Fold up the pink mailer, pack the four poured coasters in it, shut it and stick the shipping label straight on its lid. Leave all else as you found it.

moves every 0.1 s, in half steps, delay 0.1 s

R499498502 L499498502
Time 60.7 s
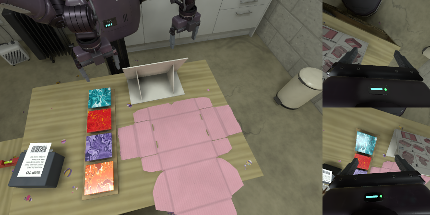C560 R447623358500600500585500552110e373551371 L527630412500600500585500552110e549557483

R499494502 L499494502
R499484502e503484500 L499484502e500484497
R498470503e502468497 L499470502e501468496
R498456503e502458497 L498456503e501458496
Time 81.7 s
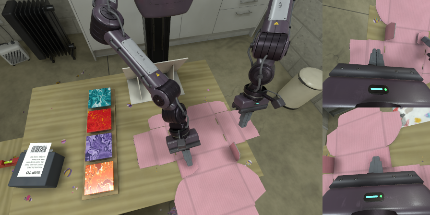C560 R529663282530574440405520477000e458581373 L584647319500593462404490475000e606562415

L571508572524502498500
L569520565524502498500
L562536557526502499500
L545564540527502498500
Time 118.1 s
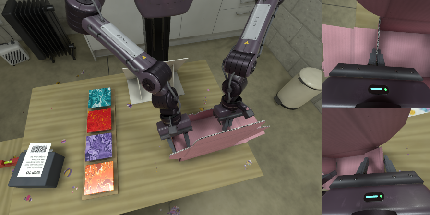C560 R521654294527582450405516475045e445571372 L570663317511592462403501475002e592569405

R488534499494502521490
R484528498497502510493
R483522499
R487512500
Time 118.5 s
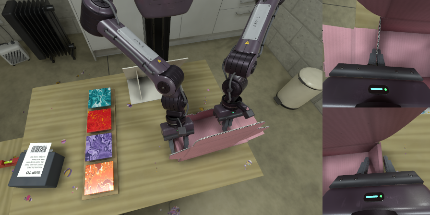C560 R519661293514584447403500475045e454574372 L570663317510592462403500475002e593569405

R492510501
R494508501
R494508501499498502471
hold
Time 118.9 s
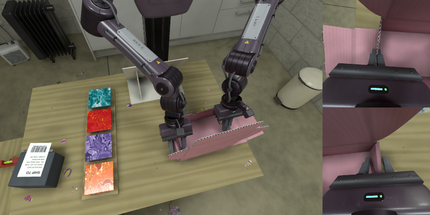C560 R518662293513584448403500475037e454574372 L570663317510592462403500475002e593569405

R496506499498500499500
hold
hold
hold
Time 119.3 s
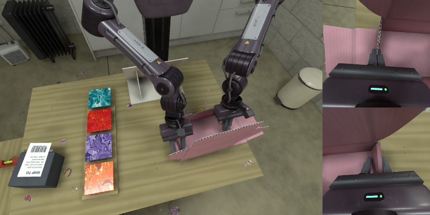C560 R519662293514585449403500474027e454574372 L570663317509592462403500475003e593569405

R493508500
R493516500e508506499
R493528500
R493540500494500505500
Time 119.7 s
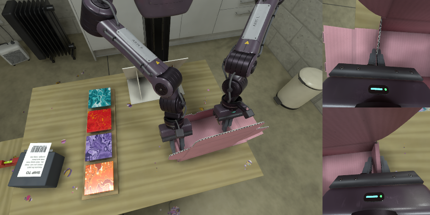C560 R518662293515585449403501474023e454573372 L570663317510592462403500475003e592569405

R490552500
R490554500494502508500
R490554500495504506515
R490554500495504506507
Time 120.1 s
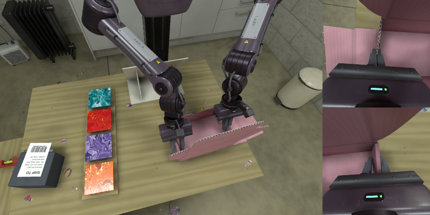C560 R519662293515584449404501473023e455574372 L570663317510592462403500475003e592570405

hold
hold
hold
hold
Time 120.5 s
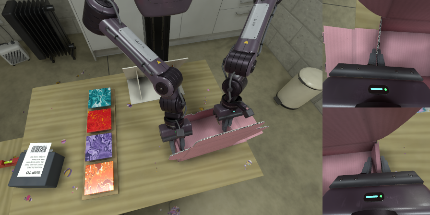C560 R518662293514585449404500474030e456574373 L570663317510592462403500475003e592570405

hold
R492544497486502509500
R489542494482502517500
R489542494483502512500
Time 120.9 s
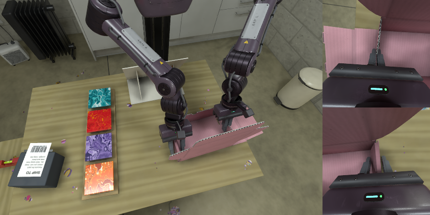C560 R518663294509586450404495473033e460574373 L570663317510592462403500475003e592570405

hold
hold
R491532496490504497500
R494520495490504493500
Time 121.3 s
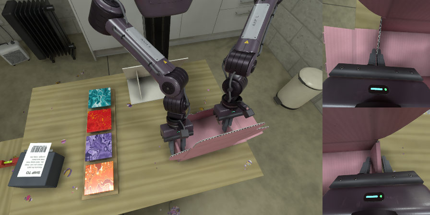C560 R518663294508586450404493472032e459574373 L570663317509592462403500475003e592570405

R495508496492502491500
R496498495491500488469
R496496495
hold
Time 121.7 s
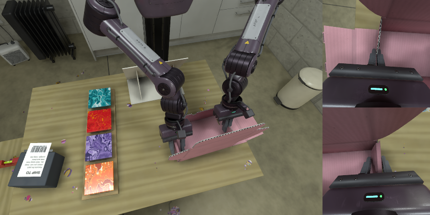C560 R518662293514586450404499472030e455573372 L570663317509592462403500475003e593569405

R496502499494500498500
hold
hold
hold
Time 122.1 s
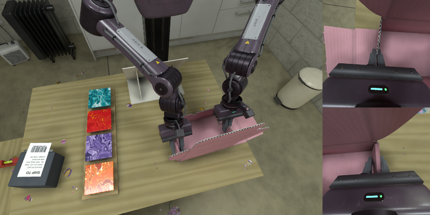C560 R518661293515585449404501473020e453573372 L570663317509592462403500475003e593569405

R496506499
hold
hold
hold
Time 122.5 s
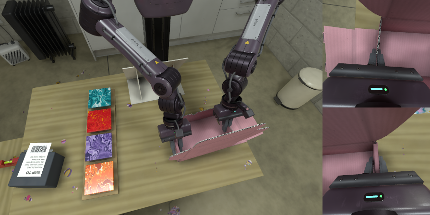C560 R518661293515585449404501473015e453573372 L570663317510592462403500475003e593569405

hold
hold
hold
hold
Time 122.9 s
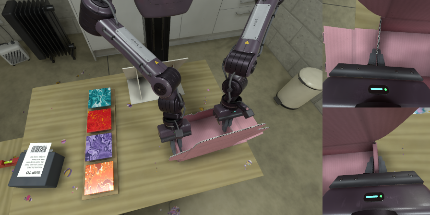C560 R517661293515585449404500473012e453573372 L569663317510592462403500475002e593569405

hold
hold
R502498501
R502492501
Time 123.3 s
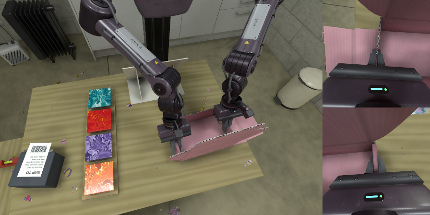C560 R517661293515585449404500473009e453573372 L570663317510592462403500475002e593569405

R502490501
hold
hold
hold
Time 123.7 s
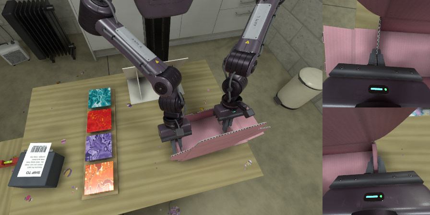C560 R517661293514584448404499473009e453572372 L570663317510592461403500475002e593569406

hold
hold
R498496503
R496494505
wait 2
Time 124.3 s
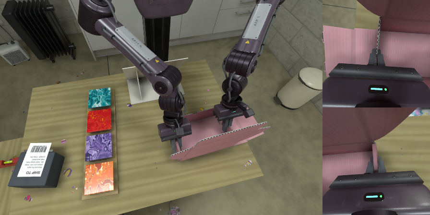C560 R517660293514584448404499473009e453572372 L570663317510592461403499475002e593569406

hold
R498502503500498497506
R498510503
R498518503
R498524503
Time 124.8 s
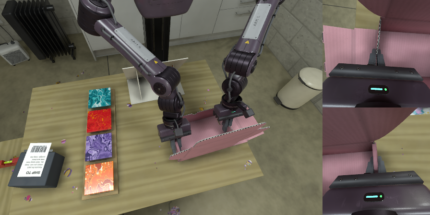C560 R517661293515584448404500473009e452573372 L570663317510592462403500475002e593569406

R496538502496500502500
R496548502495500504500
R493548502
R493548502495502504520
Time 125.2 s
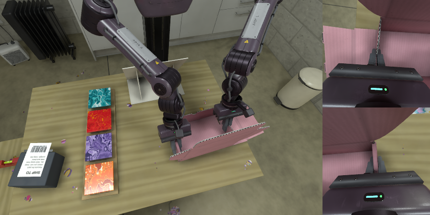C560 R517662293514585450404500472010e455574372 L570663317510592462403500475002e592569405

hold
R494544501
hold
hold
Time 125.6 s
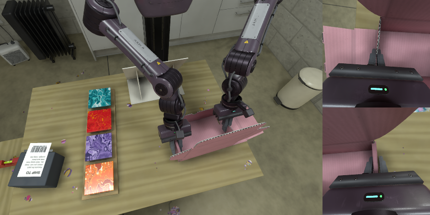C560 R517663293513586451404499472023e456574372 L570663317510592462403500475002e592570405

R496540499488500499500
R496540499487500500500
R492538497484500508500
R491536496482500514500
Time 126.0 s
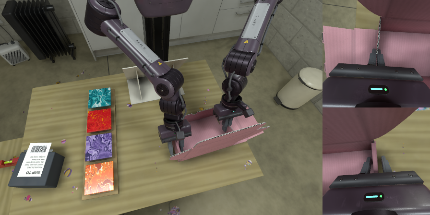C560 R517663293510587451404495473030e458575373 L570663317510592462403500475002e592570405

R492536497483498509500
hold
R497536498
hold
R497534498487500497470 L501500498500498500523
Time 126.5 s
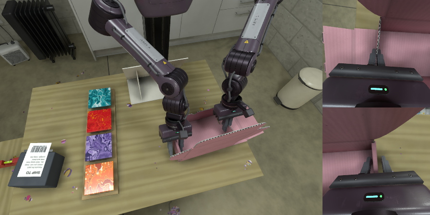C560 R516663293506586450404490472030e460574373 L570663317510592462403500475002e592570405

R500528500489500494500 L502498501
R503520500491500488500 L504498505498500499500
R504512501491500486500 L501498506
R506504502493500487500 L498492506
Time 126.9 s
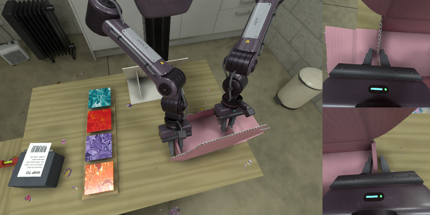C560 R517663293511586450404496473011e456574373 L570663318510592461403500474025e594569406

R503504502493500490500 L496460512
L493426520
L492408524
L491412531502500501475e512452517
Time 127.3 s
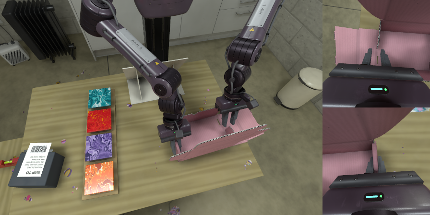C560 R517662293514585450404500473009e453574372 L569649321510591461403500474025e598561409

R492508504493502500500 L489434557506502509500e531460531
R484508508496506499500 L487460583508502516500
R479510511496508499500 L483490595508502519500
R480508510493506500500 L478518594510504520500
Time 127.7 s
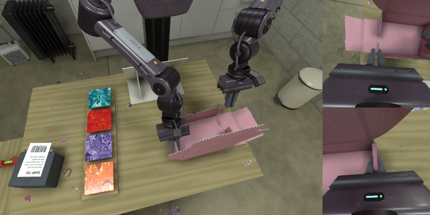C560 R515662294513585449403500476009e452573372 L567639334503593464403493475000e605555416

L478552579510504520500
L479580557510504520500
R496512502497500500500 L484596531510504520500e513548503
L493592512508504519500
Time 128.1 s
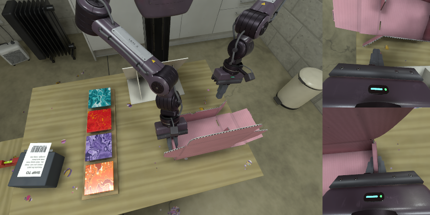C560 R514662295511585448402500479009e450573372 L563655350485595472405479477000e616564425

L517556501504502511500
L540516490
L551498469
L553500450
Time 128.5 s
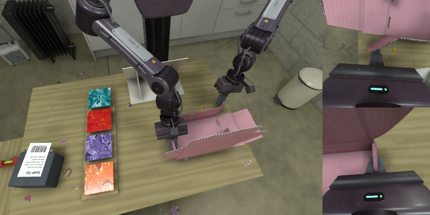C560 R514662295511585448402500479009e450573372 L570662347480595474406475478000e617568425

L537502445
R496510502 L517500445500500500500
L499498442
L485498441498500499500
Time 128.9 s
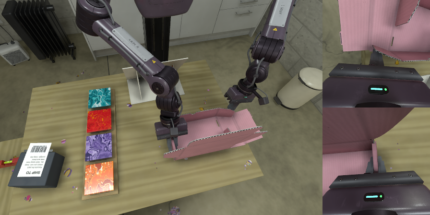C560 R513662295511585449402500479009e450573372 L575663334480595475406474478000e611569418

L466498446496500499500
L452498454
R498508503 L445498466500500500500
L442498481504500501500
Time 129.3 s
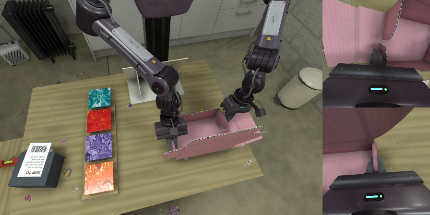C560 R513662295511585449402500480009e450573372 L568663324480594473406474479000e603571412

L441500498513502503500
L443500509519506505500
L450502520524506505500
L459500527524506505500
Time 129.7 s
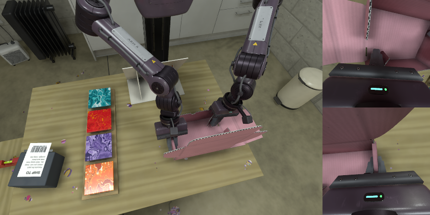C560 R513662295511585449402500479009e450573372 L554663324477596488406474478000e588572403

L471498525513504503500
L483498522504502501500
L492500517
L497500508
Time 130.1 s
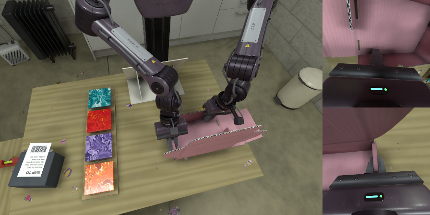C560 R514662295512585449402500478009e450573372 L550663328475597494406474478000e586572402

hold
hold
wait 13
L499492502
L501460496
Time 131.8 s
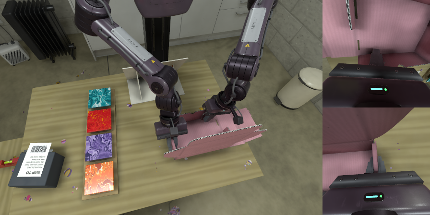C560 R514662295512585449402500478009e450573372 L550663328475597494406474478000e586572402

L506424489
L526410492496498499500e508448509
L551414496490496497500
L589444492481494495500
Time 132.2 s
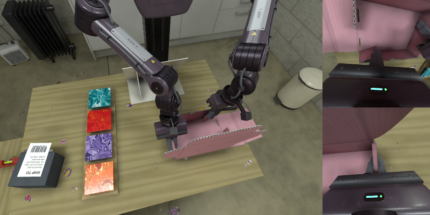C560 R513662295511585449402500479009e450573372 L554647326476597491406474478000e591561406

L617480489474494495500
L630496488472492494500
L628498487472492494500
L625498487469492494500
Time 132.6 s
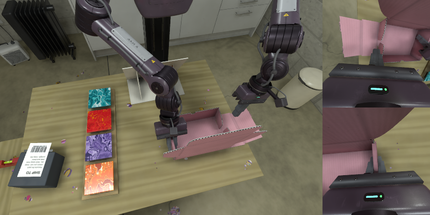C560 R513662295511585449402500479009e450573372 L577642324480594474406474478000e605560414

L624504486469492494500
L617526486472492494500
L598554487472492494500
L553588490476492495500
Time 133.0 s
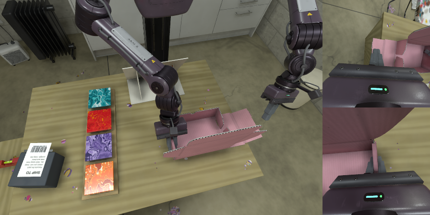C560 R513662295511585449402500479009e450573372 L607646319487586450406473478000e620568428

L512604494485494496500e497552490
L492570497e489534482
hold
L493500502498500499500
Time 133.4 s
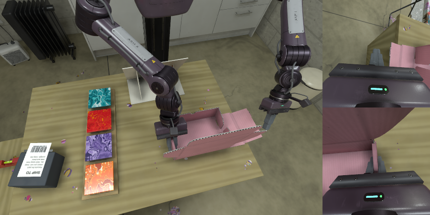C560 R513662295511585449402500479009e450573372 L611663318490581442406473478000e620575428

hold
hold
hold
hold
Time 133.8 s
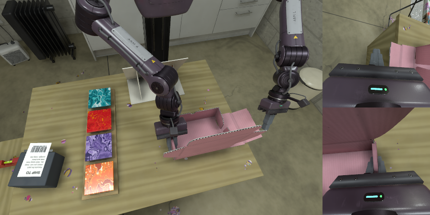C560 R513662295511585449402500479009e450573372 L611663318490581442406473478000e620575428

L496498499
L494498498
L496498499
hold
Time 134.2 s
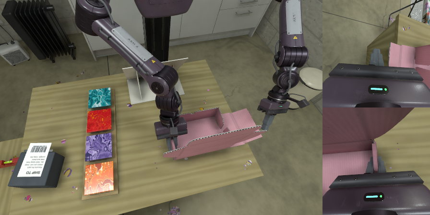C560 R513662295511585449402500479009e450573372 L611663318490581442406473478000e620575428

hold
L486500495500502500500
L473502487499502502500
L458500486496502515500
L448496488493500530500
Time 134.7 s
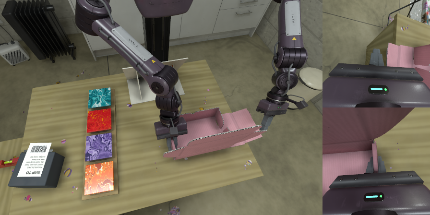C560 R513662295511585449402500479009e450573372 L607663316488580441407471479000e618577426

L447494490492500534500
L442496491491502536500
L440498490492502537500
L439500494495504534540
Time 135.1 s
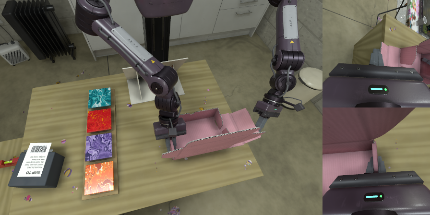C560 R512663295510586450402499480009e450573372 L598661313469570436418446481000e620582429

L442486496498504516540
L450472497501504498540
L444464495504504488540
L446458492504502485534
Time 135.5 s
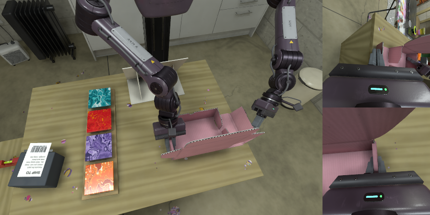C560 R512662295510586450402499479009e450573372 L589655312462567436423439482017e619580428

L452462491504500485500
L453472489504500485500
L454480490501500488500
L454486490500500493500e478484473
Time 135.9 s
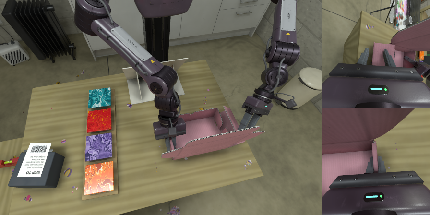C560 R512662295510585449402499479009e450573372 L580649310469572437417448481043e617576425

L457492490
L454496490
L460500492
L465502493501500498500
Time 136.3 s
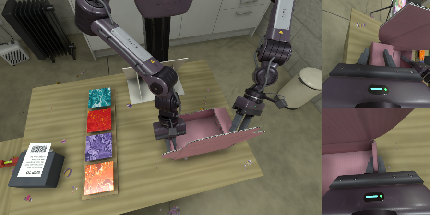C560 R512662295510586449402499479009e450573372 L570647307471573438416450481044e612574420

L480506497502500491500
L493508500503500482500
L500512500505500481500
L502514501506500479500
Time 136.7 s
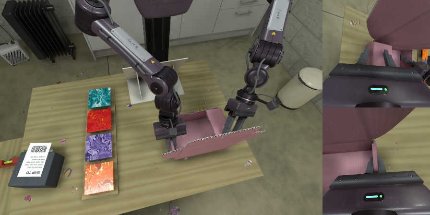C560 R512662295511586449402499478009e450573372 L566648307478576439412458480044e608572416

L502514501506500479500
L499514502506500479500
L499518502506500479500
L499520502506500479500
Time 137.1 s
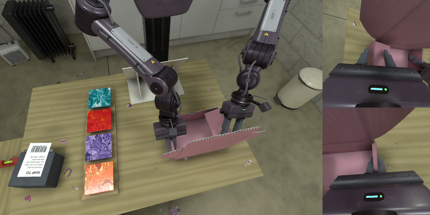C560 R512662295511586450402499478009e450573372 L566650306488580441407471479044e604571412

L499524502507500475500
L502530504507500468500
L510536507509500469500
L515540507507500478491
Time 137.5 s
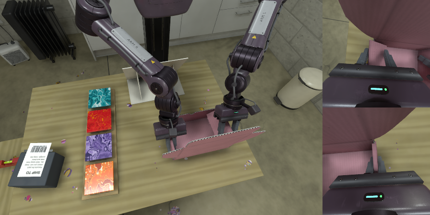C560 R513662295511586450402500478009e450573372 L565655306505583445403492479045e594570406

L518524503504498488500
L515516507
L509508504
hold
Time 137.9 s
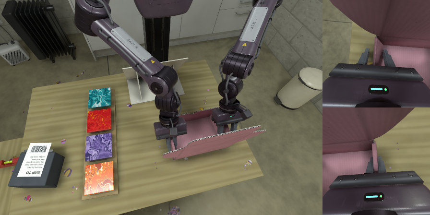C560 R513662295512586450403500478009e450573372 L567660307512584447402500478037e592572405

hold
L505502504501500498463
hold
hold
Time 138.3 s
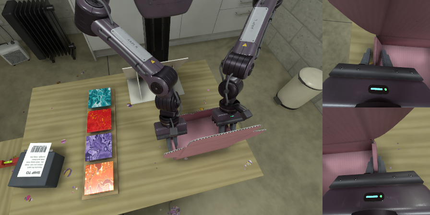C560 R514662295512585449403500477009e450573372 L567660307511584447402500479021e592572405

hold
L500498503498500499500
L500496503
L499498502500500500497
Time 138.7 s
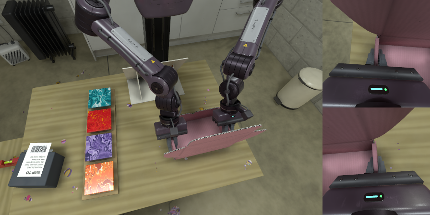C560 R513662295512585449403500477009e450573372 L568660307512584447402500478010e592572405

L499506502
L499514502
L499524504
L499538504500500497500
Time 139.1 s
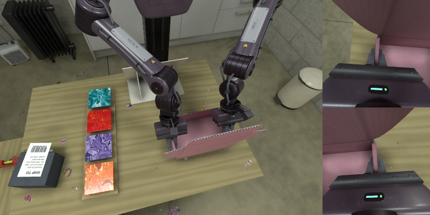C560 R513662295511586450402500478009e450573372 L568661307512584447402500478009e592572405

L502550504501500496500
L502554504
L502550504
L502548504498500496520
